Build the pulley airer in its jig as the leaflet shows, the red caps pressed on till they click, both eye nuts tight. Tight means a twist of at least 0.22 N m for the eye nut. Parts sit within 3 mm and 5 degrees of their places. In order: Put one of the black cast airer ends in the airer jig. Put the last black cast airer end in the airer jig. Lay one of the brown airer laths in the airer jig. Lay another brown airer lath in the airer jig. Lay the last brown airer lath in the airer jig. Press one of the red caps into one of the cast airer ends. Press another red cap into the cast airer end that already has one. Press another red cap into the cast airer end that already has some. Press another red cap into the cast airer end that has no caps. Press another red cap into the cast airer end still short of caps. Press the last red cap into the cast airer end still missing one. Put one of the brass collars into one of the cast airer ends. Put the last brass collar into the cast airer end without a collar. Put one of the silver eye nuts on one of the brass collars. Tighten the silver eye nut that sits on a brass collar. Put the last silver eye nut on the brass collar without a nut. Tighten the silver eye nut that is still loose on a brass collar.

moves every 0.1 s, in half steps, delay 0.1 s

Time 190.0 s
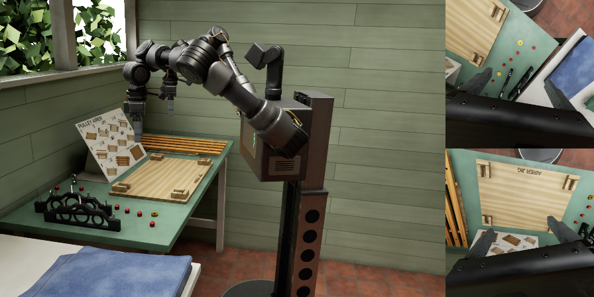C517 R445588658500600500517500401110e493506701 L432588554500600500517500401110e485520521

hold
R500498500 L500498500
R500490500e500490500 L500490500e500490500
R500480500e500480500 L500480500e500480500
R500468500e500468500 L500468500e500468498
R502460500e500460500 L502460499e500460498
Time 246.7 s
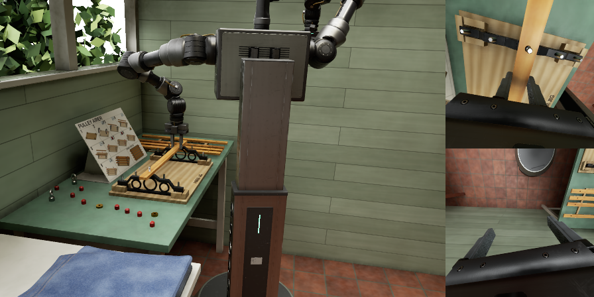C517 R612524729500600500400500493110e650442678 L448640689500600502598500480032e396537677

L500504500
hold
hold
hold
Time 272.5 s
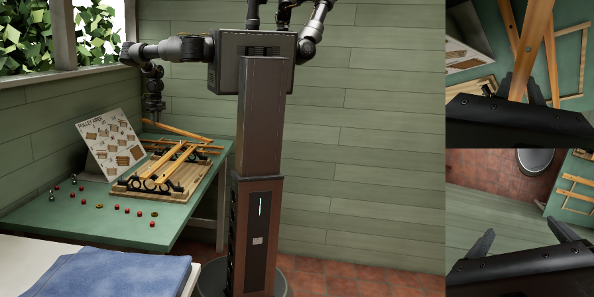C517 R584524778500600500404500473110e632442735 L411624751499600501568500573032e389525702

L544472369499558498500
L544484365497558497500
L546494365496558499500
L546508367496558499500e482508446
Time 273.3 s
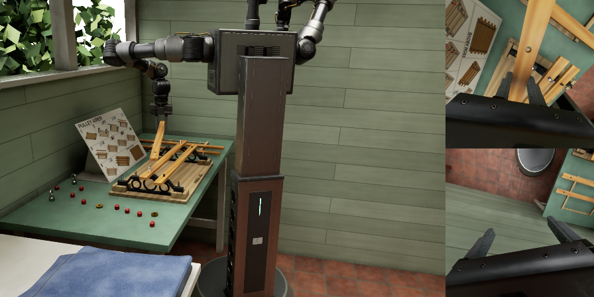C517 R584524778500600500404500473110e632442735 L427621703499600501600501505032e379525678

L531572448498530500500
L518552477498516500500
L508528492
L502510500
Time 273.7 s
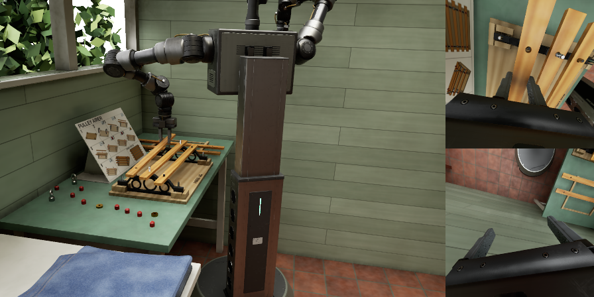C517 R584524778500600500404500473110e632442735 L433634691500600500598500481032e380536676

L501506502
L500504502502500500500
hold
hold
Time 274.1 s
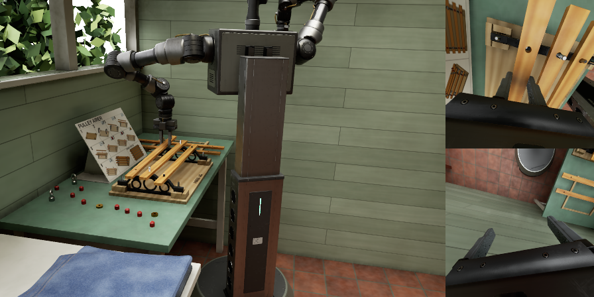C517 R584524778500600500404500473110e632442735 L433636692500600500598500481032e380537676

hold
L502500500
hold
hold
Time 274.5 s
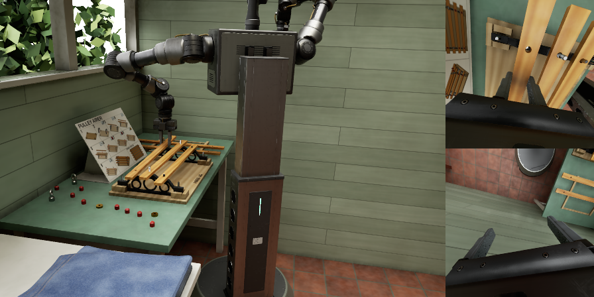C517 R584524778500600500404500473110e632442735 L433636692500600500598500481032e380537676

hold
L498502500
L498506501
L498508501
L500510502
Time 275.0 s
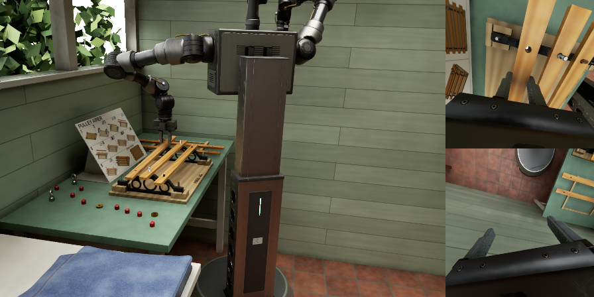C517 R584524778500600500404500473110e632442735 L433637692500600500598500481032e380538676

L500510502
L500510502
L500508500
L502508500500498500500
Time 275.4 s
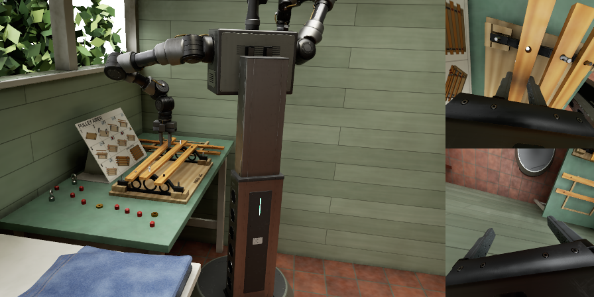C517 R584524778500600500404500473110e632442735 L433639692500600500598500481032e381539676

L502506500
L500506502500500500500
L500504502500502500500
L498504501500504500500
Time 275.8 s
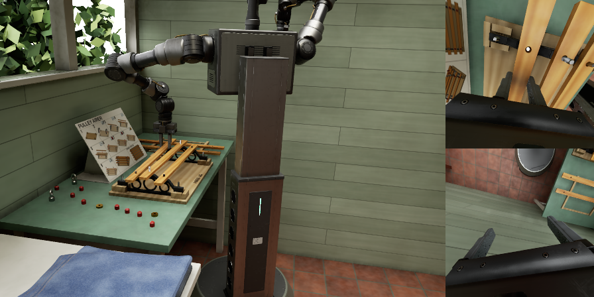C517 R584524778500600500404500473110e632442735 L433640692500600500598500481032e381540676

L500504500
L500506500
L502508500
L500512500502500500500
